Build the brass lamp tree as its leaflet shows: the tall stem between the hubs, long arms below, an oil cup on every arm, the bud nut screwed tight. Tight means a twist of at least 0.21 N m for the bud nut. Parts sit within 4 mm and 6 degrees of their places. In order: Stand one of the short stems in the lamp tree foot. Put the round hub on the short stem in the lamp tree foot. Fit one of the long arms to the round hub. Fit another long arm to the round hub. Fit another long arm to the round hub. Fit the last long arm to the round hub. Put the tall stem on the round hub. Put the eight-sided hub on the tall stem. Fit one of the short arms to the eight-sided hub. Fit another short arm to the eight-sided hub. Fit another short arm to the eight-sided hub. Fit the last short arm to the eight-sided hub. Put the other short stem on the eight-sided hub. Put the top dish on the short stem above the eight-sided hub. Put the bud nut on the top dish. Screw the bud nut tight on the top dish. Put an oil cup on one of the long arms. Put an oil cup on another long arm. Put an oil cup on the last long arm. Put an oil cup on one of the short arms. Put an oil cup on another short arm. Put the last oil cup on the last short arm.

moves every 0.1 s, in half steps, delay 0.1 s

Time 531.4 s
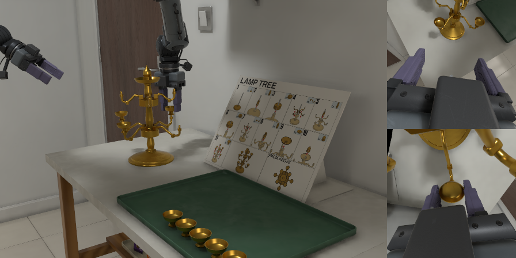C514 R480578619500600501416500554043e485476541 L391544601581559497495501400094e294445575

R498504499
R500504500
R500504500
R500504500
R500504500
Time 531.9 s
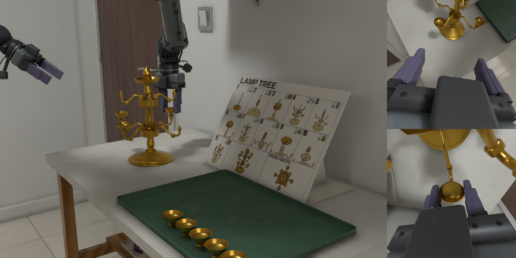C514 R480579619500600501416500554043e484476542 L391544601581559497495501400094e294445575

hold
R500502500
R500504500
hold
hold
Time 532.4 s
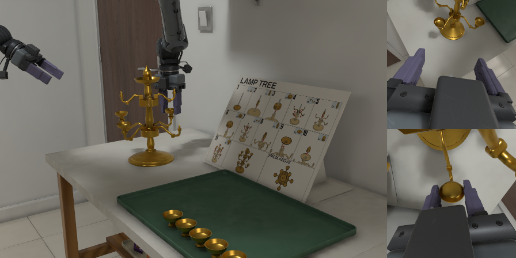C514 R480580619500600501416500554043e484475543 L391544601581559497495501400094e294445575

R501502498500500500514
R501502498500500500513
hold
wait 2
R499500502
hold
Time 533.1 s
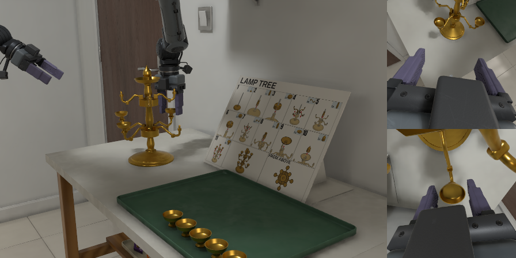C514 R480580619500600501416500554056e484475543 L391544601581559497495501400094e294445575

hold
hold
R500498500
R500496500
R500486500
R500474500
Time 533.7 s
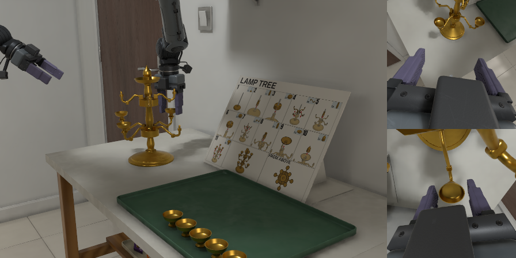C514 R479580619500600501416500554056e484475543 L391544601581559497495501400094e294445575

R502462501
R500454500
R502448501e499518470
R503446499
R504444495
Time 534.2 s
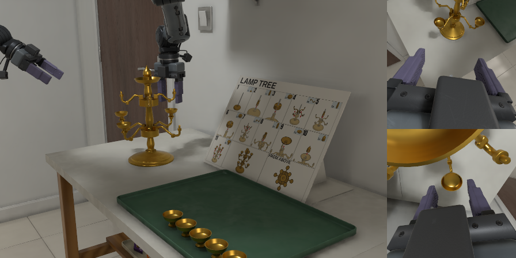C514 R480568619500600501416499554056e486480535 L391544601581559497495501400094e294445575

R509440490
R516440482
R521442473
R523452461498506499500
R524466449498510499500
